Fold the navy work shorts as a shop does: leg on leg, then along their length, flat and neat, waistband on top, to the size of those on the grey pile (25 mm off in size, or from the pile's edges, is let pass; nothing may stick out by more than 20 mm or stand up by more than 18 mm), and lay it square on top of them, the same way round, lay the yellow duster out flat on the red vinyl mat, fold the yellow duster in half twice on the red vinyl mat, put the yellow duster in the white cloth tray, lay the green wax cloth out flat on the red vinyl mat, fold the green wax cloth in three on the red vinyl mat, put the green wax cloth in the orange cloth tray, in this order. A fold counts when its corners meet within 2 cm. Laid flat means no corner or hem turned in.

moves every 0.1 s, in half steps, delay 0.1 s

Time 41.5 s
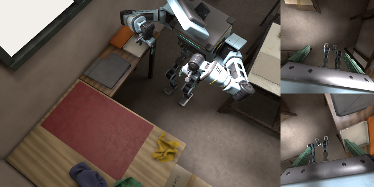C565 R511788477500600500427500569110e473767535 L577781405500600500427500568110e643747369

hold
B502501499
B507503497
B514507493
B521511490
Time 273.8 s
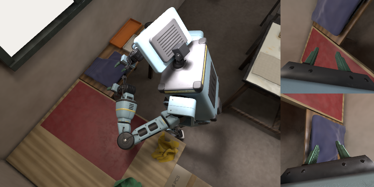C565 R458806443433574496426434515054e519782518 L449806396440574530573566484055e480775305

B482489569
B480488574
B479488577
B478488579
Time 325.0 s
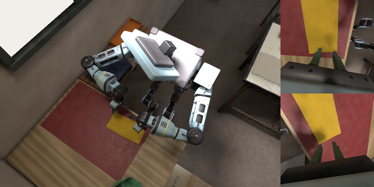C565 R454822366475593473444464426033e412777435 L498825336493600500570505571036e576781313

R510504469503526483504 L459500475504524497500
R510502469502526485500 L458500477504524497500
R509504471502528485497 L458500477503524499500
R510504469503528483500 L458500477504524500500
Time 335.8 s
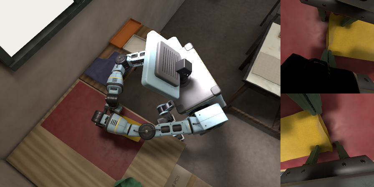C565 R452840368496599488413502549051e468792450 L440835347509599509587496452002e509777320

hold
hold
R500500500500500500492
hold
hold
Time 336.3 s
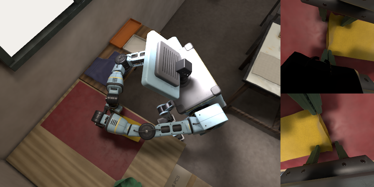C565 R452840368495599488413502549043e468792451 L440835347509599509587496452002e509777320

hold
R500500500500500500493
R501500498
hold
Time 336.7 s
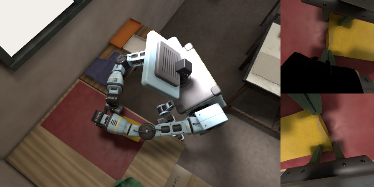C565 R452840368495599488413502549036e468792451 L440835347509599509587496452002e509777320

hold
R500500500500500500492
hold
hold
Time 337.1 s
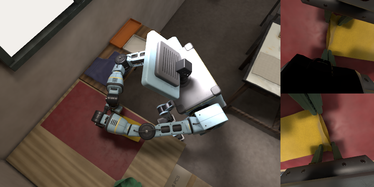C565 R452840368495599488413502549028e468792450 L440835347509599509587496452002e509777320

hold
R502502501500500500493
R503502499
hold
hold
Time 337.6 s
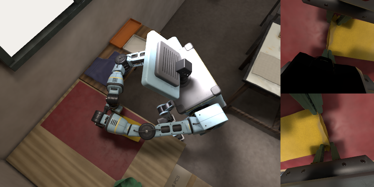C565 R452840368495599488413502549021e468792450 L440835347509599509587496452002e509777320

R500500500500500500493
hold
hold
hold
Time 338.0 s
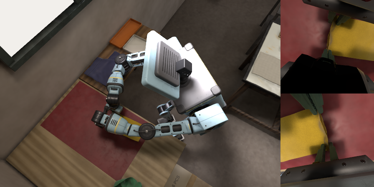C565 R453840368495599488413502549014e468792450 L440835347509599509587496452002e509777320

R500500500500500500494
hold
hold
hold
R501500498500500500495
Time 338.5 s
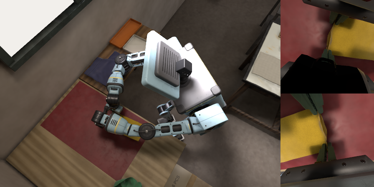C565 R453840368495599488413502549007e468792450 L440835347509599509587496452002e509777320

hold
R503500499
hold
hold
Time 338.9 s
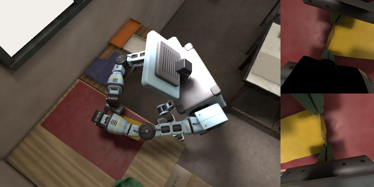C565 R453840368495599488413502549002e468792450 L440835347509599509587496452002e509777320

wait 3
R504490497 L504494497
R507480495 L507488495502500501500
R514468492 L514482492
R520460488 L519478490501500503500e508494449
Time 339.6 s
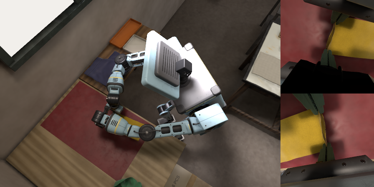C565 R454838368495599488413502549002e467791450 L441834346508599509587497452002e510777317

R524458486502500501500 L522472489503500504500
R527462485503500504500 L526468487504500505500
R527466485504500505500 L528468486504500505500
R527466485503500506500 L529468484504500505500
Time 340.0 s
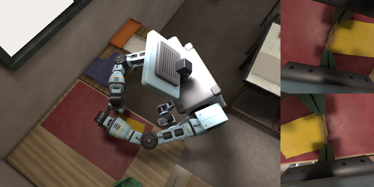C565 R459830365494599489413500549002e466788447 L446828344505599511587501452002e512776305

R532470484503500506500 L533468482504500505500
R532474484503500506500e495480472 L536472481503500506500
R533476482505500507500 L536476481505500507500
R533478482507500508500e494470465 L536480481506500510500
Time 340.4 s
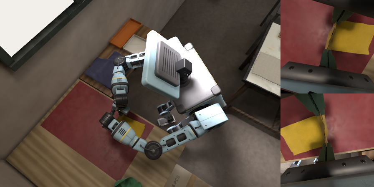C565 R465823361489599492413494548002e465784441 L453821340500599513587506452002e517776292

R534482480506500510500e494460465 L536482481508500511500
R533486482506500510500e496456466 L536486481508500511500
R527490485505500507500e498464471 L530490483507500508500
R519494490504500505500 L523496488503500506500e524500470
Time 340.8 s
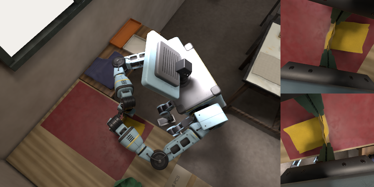C565 R473819357482598496413486548002e464777434 L461817336492598518586516452002e525778280

R509498496 L512498495
hold
hold
R500500500499500502500
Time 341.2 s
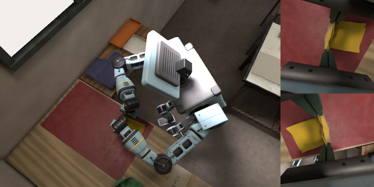C565 R475818356480598498414483548002e465774430 L464816334489598519586519453002e528778276

hold
hold
R517508494503498506500e501478482 L516508493507500508500
R534516489508498514500e504466461 L536516486509498517500
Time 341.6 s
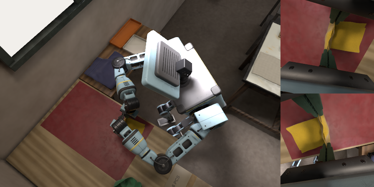C565 R475818356479598497414483548002e465774431 L464816334489598519586519453002e528778276

R543516485509498517500 L546520480510498519500
R545516486509498517500e514478446 L545518481512498520500
R541518488509500517500e517466441 L543518485513500518500
R541518488509500517500e521464438 L543520485511500518500
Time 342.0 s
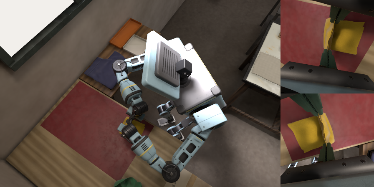C565 R484822353468595503416470545002e467768421 L473820331476593526583534456002e541784265

R543524489510498515500e526472437 L545530486512498520500
R543528489509498517500e533474433 L544538488513500526500
R543532489511500518500e539480430 L545544489515500527500
R542530491509500517500 L545542489514500524500
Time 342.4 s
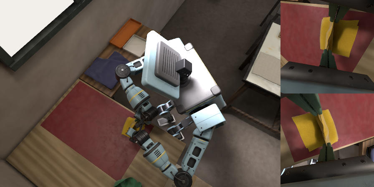C565 R493827351456589509420457542002e472761407 L482826328461586534576551460002e559790256

R532522493505500512500 L534532492510500519500
R520518497503500506500 L522524494507500513500
R515516497503500504500 L515518494505500507500
R512516495503500504500 L513518493503500506500
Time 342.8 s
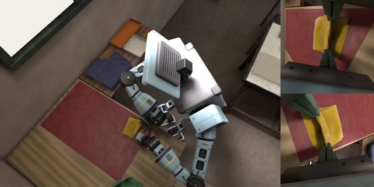C565 R500833350448584513425447540002e479763396 L490834326449576540568564464002e575793252

R507512488 L509518484502500505500
R501510482 L502516476
R498510478 L498512471
R497508480e510500487 L497506473
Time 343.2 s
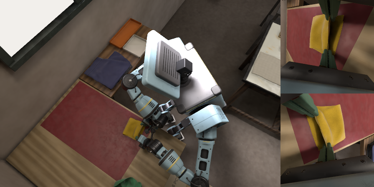C565 R501835347446583514426445539002e482765393 L492837323447574542565567465002e581793251

L496502482
R501500498 L498500492
hold
hold
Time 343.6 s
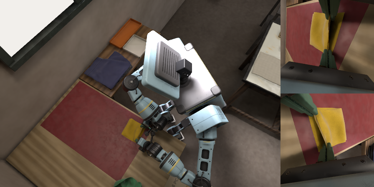C565 R501837344446583514426446539002e483765391 L492838320447573542565567465002e583792251

R506502501 L503500495
R512504500501500498515e501518498 L506500494498498499515
R510502499497500494507 L506500494492498489507
R505502498493502487505 L505498498488500477510
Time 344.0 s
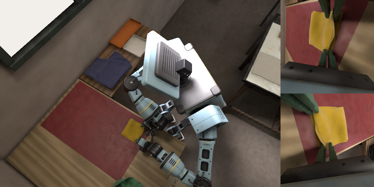C565 R503837344447584514425447539017e483766391 L493838319448575541566566465013e583792250

R504502497491502483500 L504500500484500471500
R506502497491500483508 L503498499484500471509
R506502497491498483500 L505500498485500473500
R505502498490500481503 L505502498486500476503e455488511
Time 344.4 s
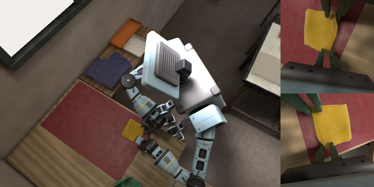C565 R504838343458590509420458543019e480768395 L494838319465588532578547459019e574791251

R504504497490500481500 L504504497488500477500
R505504496490500481500 L502504497488500477500
R506504497490500481500 L505506496488500477500
R505502496489500482500 L505502496488500477500
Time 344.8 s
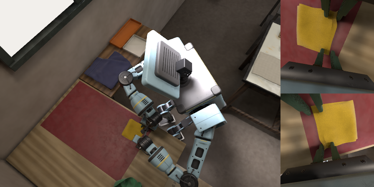C565 R505838343471596502415474545022e476770401 L495839318481595523585528455022e564789254

R507504495489500482500 L504504497488500480500
R513506493491500483505 L505506498492500482505
R514506492491500483500 L506506497493500484500
R514504492493500484500 L506506494492500486497
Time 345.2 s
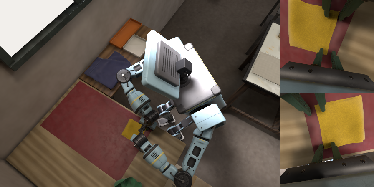C565 R507839342484599495412488547027e473774407 L496840317496599516588512454027e557789257

R509506496496500491500 L504506497494500490500
R504506497 L503504499
L503502499
R500498500500500500503 L503498499
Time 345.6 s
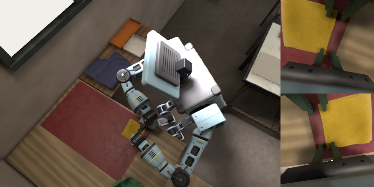C565 R509840341490599492412495547027e472776409 L496841317501599513588505454024e554789259

R499480502 L502480501
R496460503 L502458501501500503505
R488448505 L510444487503500506500
R477444508498500499503 L519438474506500510507
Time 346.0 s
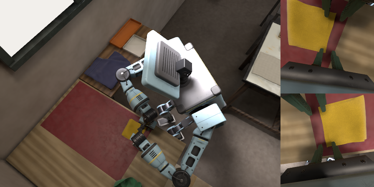C565 R508834341490599491412495547030e472774410 L497834317500599514588507453029e554787258

R472442509499500497500 L522436469507500513500
R474448510 L520440472507500513500
R483470506 L512464482505500507500
R495490502 L504488493
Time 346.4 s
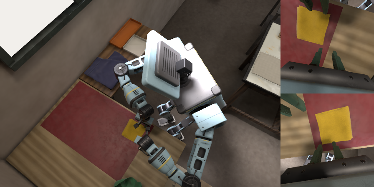C565 R502823343491599491412496547033e469768414 L502821310490598518587517454033e564781252

hold
hold
hold
hold
R485500498501500498504 L497492496501494503500
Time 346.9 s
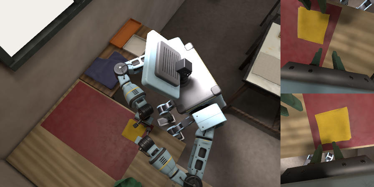C565 R502822343491599491412496547033e469767415 L502821310491598519587517454033e565780251

R469500499502500497500e494496515 L495482493501488507500
R453502501501498494500 L491470491500480509500
R444504501504498493500 L488462489501472510500
R444506501504498493500 L487460486500470512500
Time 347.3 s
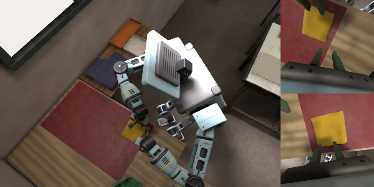C565 R494823343495600492411499546037e468767417 L500816308483597517591522465033e567779250

R449508501504498493503 L488458484500470512500
R456510501504498493500 L490458485500470512500e508476493
R463510500505498496500 L490458485500470512500
R468510500504500497500 L488458484500470512500
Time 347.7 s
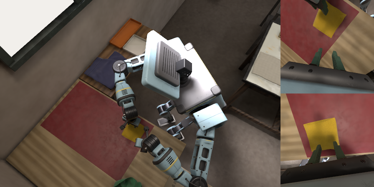C565 R484825343500600496411502545040e467769420 L498807305471595512594530487033e569775249

R470512500502500497500e499500502 L488458484500470512500
R474518501 L490458485500470512500
R478518502501500498500 L490460485500472512500
R486516501 L491466488500478509500
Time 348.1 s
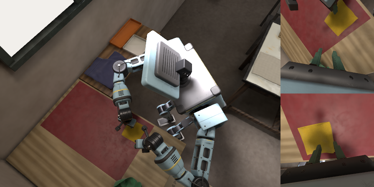C565 R478828343502600497410503544040e467770421 L496797302461592505592539508033e570771248

R493514501501500498500 L494478490499484506500
R496508500 L498488495
L500496500500498500500
hold
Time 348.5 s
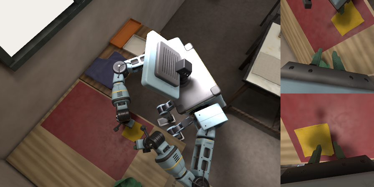C565 R476830343503600498411504544040e467772421 L495793300457590500589542517033e569770248

hold
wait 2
R500516500
R498534499
R498540499
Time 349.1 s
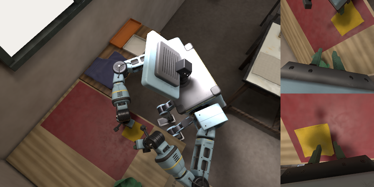C565 R476831343503600498411504544040e467772421 L495793300457590500589542517033e569769248

R498536499
R498528499
R497518501
R500514500
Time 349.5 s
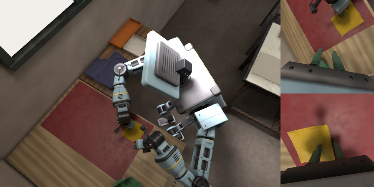C565 R476839343503600498411504545040e468777420 L495793300457590500589542517033e569769248

R500514500
hold
hold
hold
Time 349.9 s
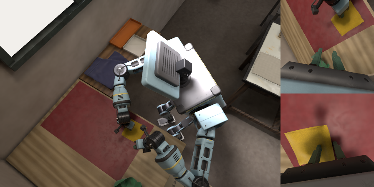C565 R476841343503600498411504544040e468778420 L495793300457590500589542517033e569769248

R502506501503500504500
R502506501503500506495
R503506499
R505506498502500501490
R505506498
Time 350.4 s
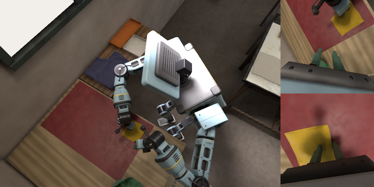C565 R476841343501600499410501544034e468777419 L495793300457590500589542517033e569769248

R505508498502500501493 L498500499
R505508498
R506508497500500500494
R508508498
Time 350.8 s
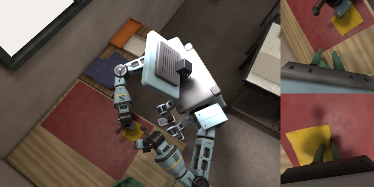C565 R477841342501600499411501545023e468777419 L495793300457590500589542517033e569769248

R505508498502500501494
R506508497
R505508498500500500494
R507508499e501496498
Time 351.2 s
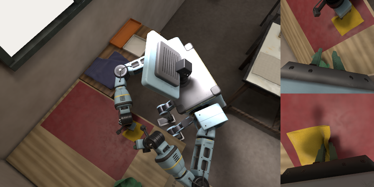C565 R478841342500600500411500545013e469777418 L495793300457590500589542517033e569769248

R508508498501500498494
R508508498501500498494
R508508498
hold
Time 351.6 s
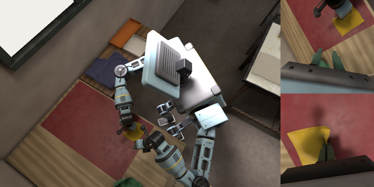C565 R479841341500600500411501545003e469776417 L495793300457590500589542517033e569769248

hold
hold
R504502500
R505492498
R504480497
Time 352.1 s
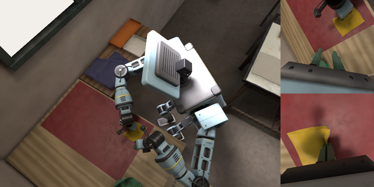C565 R479841341500600500411501545003e469776417 L495793300457590500589542517033e569769248

R504470497
R504466497
R504466497
R503472499
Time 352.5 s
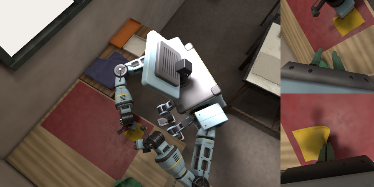C565 R480835341501600500411501545003e468774417 L495793300457590500589542517033e569769248

R503480499
hold
hold
R500500500
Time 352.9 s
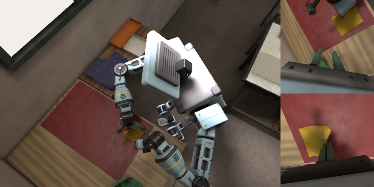C565 R481830340501600500411501545003e468772417 L495793300457590500589542517033e569769248

hold
R502498501
R506488497
R508476493
R512460491
R514448492
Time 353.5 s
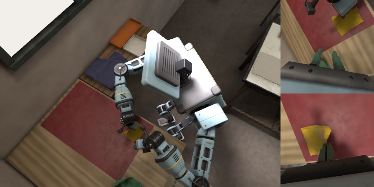C565 R482828340501600500411501545003e468770416 L495793300457590500589542517033e569769248

R512444495502502501500e500464491
R507444499502508501500
R502442505500516500500
R496440511500522500500
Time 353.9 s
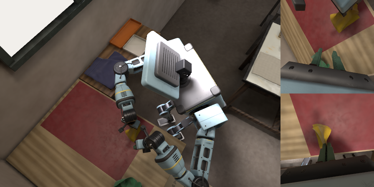C565 R484816339500600500412500547003e469764414 L495793300457590500589542517033e569770248

R492446518500526500500
R490450522500528500500
R485458526500530500500
R483464530500532500500e493476528
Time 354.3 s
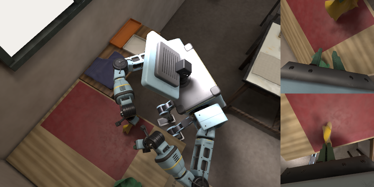C565 R483804342500600500422500563003e468758417 L495793300457590500589542517033e569770248

R479470534500532500500
R472472537500532500500
R469478540501530498500
R468478541501528498500
